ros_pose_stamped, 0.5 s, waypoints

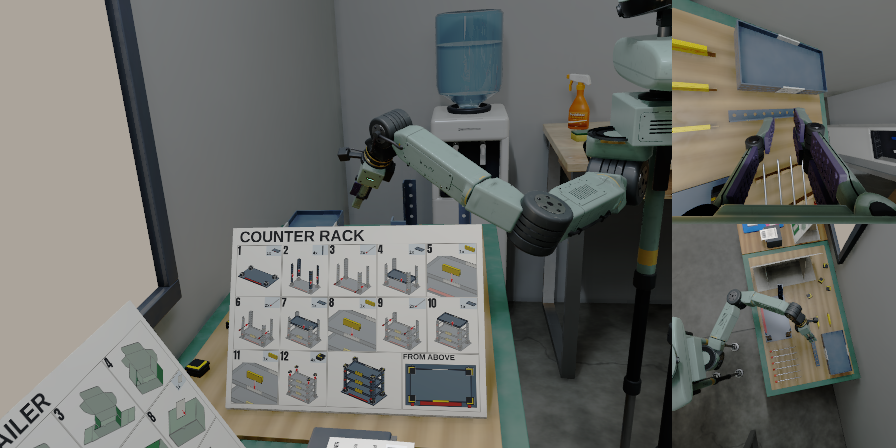R 805 8 186, 40 -51 -76, -10 -85 52, 24. Base. Camera 570 1414 627, 19 -92 -33, -98 -18 -7
pose: {position: {x: 0.8051, y: 0.0079, z: 0.1865}, orientation: {x: 0.939, y: 0.008, z: 0.209, w: 0.274}}
gripper: {position: 0.0240}
base: {forward: 0.0000, left: 0.0000, turn_left: 0.000}

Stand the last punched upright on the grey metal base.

pose: {position: {x: 0.8177, y: -0.0578, z: 0.1403}, orientation: {x: 0.822, y: -0.363, z: 0.300, w: 0.319}}
base: {forward: -0.0001, left: 0.0002, turn_left: 0.000}
